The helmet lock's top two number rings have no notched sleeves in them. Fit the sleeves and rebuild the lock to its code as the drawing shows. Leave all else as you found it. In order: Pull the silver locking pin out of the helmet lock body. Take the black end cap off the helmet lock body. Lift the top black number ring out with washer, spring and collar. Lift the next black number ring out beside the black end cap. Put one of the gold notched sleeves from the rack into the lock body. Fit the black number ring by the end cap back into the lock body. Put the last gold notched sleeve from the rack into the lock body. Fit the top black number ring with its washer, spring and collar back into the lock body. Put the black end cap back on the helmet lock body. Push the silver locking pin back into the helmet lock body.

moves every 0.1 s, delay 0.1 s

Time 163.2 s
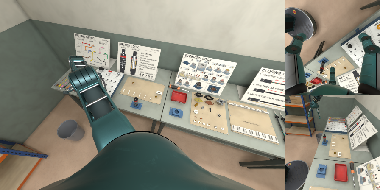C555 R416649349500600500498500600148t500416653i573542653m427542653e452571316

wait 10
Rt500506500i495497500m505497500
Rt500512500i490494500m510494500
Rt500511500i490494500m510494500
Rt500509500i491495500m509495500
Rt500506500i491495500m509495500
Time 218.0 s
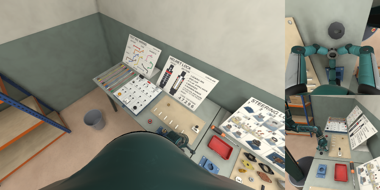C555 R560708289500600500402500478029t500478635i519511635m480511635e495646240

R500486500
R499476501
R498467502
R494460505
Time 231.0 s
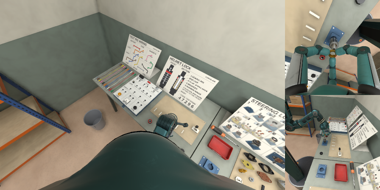C555 R540679307500600500431500428018t500483635i515509635m485509635e498646241

R500511500
R500507500
hold
hold
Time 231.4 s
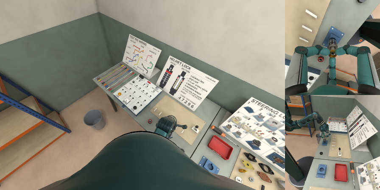C555 R540683307500600500431500428018t500483635i515509635m485509635e497646240

R500507500500499500500
R500513500500498500500
R499514500500497500500
R500510500t500502499i496497498m504497498
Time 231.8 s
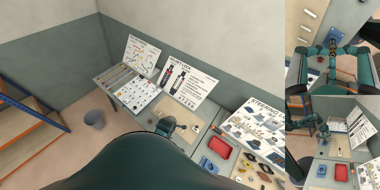C555 R540686307499600500433500426018t500483635i515509635m485509635e497646238

R500506500t500501499i499499499m501499499
Rt500499500i501500500m499500500
Rt500499500i501501500m499501500
Rt500498500i502501500m498501500
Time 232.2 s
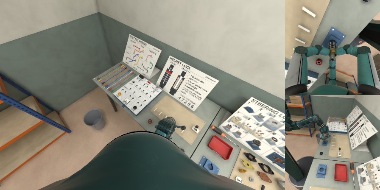C555 R540688307500600500433500425020t500482635i516509636m484509636e496646238

Rt500497500i502501500m498501500
Rt500497500i503502500m497502500
Rt500497500m498501500
hold
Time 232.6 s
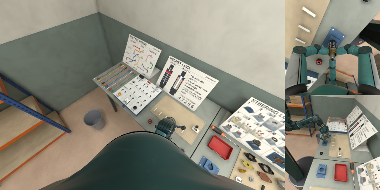C555 R540688307500600500433500425026t500479636i519511636m481511636e496646238

Rt500498500m499501500
Rt500499501
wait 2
R500493500t500494500i505503500m495503500
R500485500
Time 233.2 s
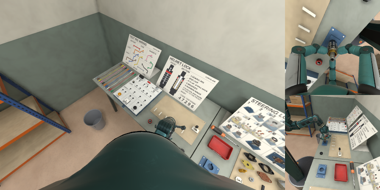C555 R540687307500600500433500425031t500476636i520512636m479512636e496646238

R500479501
R499478502500501500500
R494484506500504500500
R488494511499509500500
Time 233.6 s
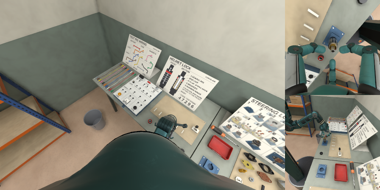C555 R539679308500600501432500427041t500471636i525514636m475514636e498646241

R481504518499514500500
R476512523500519500500
R471520528500522500500
R469525530500523500500
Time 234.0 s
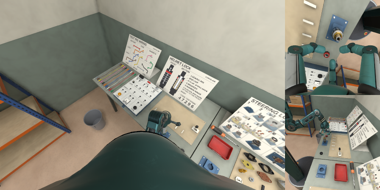C555 R529684317500600500415500447041t500471636i525514636m475514636e501647247

R472526527500521500500
R477524523500519501500
R482521518501515501500
R486518513501511500500
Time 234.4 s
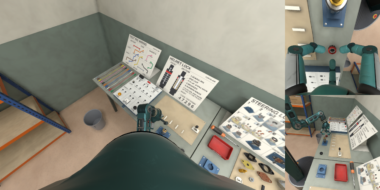C555 R519694327500600500404500472041t500471636i525514636m475514636e501646257

R491513508500506500500
R496509504500503500500
R498505501
hold
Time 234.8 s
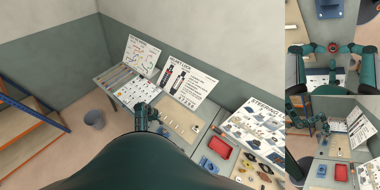C555 R516698329501600500402501478041t500471636i525514636m475514636e501646260

R500500500500500501500
hold
hold
hold
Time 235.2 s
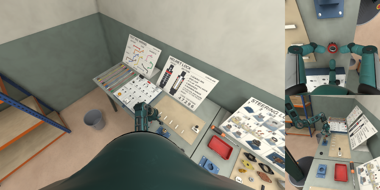C555 R516699329500600500402500478041t500471636i525514636m475514636e501646260

R500505500
R499511500
R499516500
R499518500
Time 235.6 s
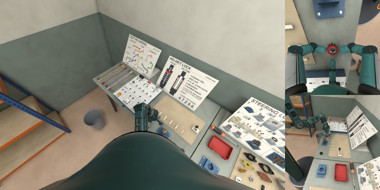C555 R516703330500600500402500478041t500471636i525514636m475514636e501646260

R500515500
R500510500
R500505500
R500502500
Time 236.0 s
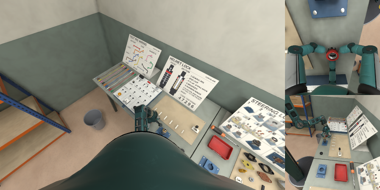C555 R516707329500600500402500478041t500471636i525514636m475514636e501646260

hold
Rt500504500i498499500m502499500
Rt500506500i496498500m504498500
hold
Rt500504500i496498500m504498500
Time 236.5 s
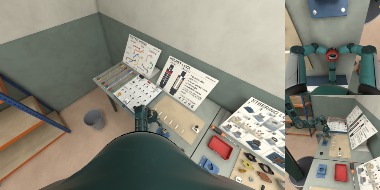C555 R516707330500600500402500478034t500476636i522513636m478513636e501646260

Ri496498500m504498500
Rt500502500i496498500m504498500
Rt500499499i498499499m501499499
Rt500501498i496498497m504498497
Rt500503497i494496495m506496495
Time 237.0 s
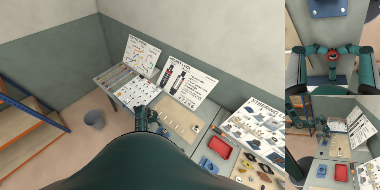C555 R516707330500600500402500478030t500477636i520511636m480512636e501646260

Rm506496496
Ri495497497
R500500500
Rt500502499
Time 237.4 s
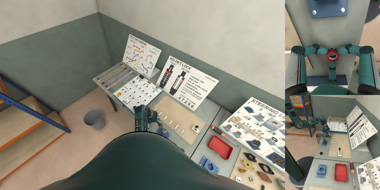C555 R516708330500600500402500478029t500478635i519511635m480511635e501646260

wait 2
R500494500
R501487499
R504480496
R508475492
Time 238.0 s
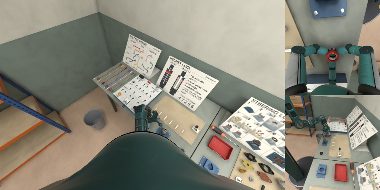C555 R516704329500600500402500478029t500478635i519511635m480511635e501646259

R515470486
R522468479i495496497
R526468475m505496497
R528469473i495496497m505496497
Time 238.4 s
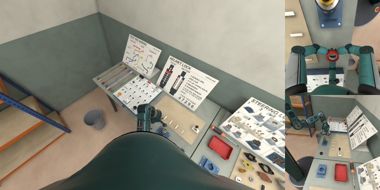C555 R524691322500600500402500478029t500478635i519511635m480511635e502646253

R528472474i495496497m505496497
R526475475i495496497m505496497
R521480480500501499500i495496497m505496497
R517485483i495496497m505496497
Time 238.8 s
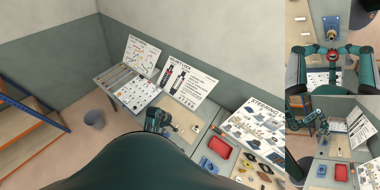C555 R535679312499600501402500479029t500478635i519511635m480511635e502647248

R512490488i495496497m505496497
R508494493i495496497m505496497
R504498497i495496497m505496497
Ri495496497m505496497
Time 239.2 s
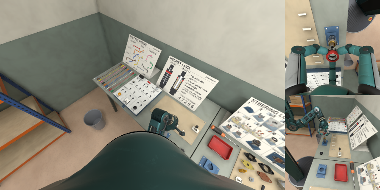C555 R540676307500600501402500479029t500478635i519511635m480511635e501647247

R500500500i495496497m505496497
Ri495496497m505496497
Ri495496497m505496497
Ri495496497m505496497
Ri495496497m505496497
Ri495496497m505495497
Rt500502500i495496497m505495497
Ri495496497m505495497
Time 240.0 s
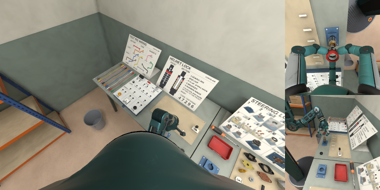C555 R540676307500600500402500479029t500478635i519511635m480511635e501647247

R500501500i495496497m505495497
R501506500i495496497m504495497
R501513500499501500500i495496497m504495497
R500517499i495495497m504495497
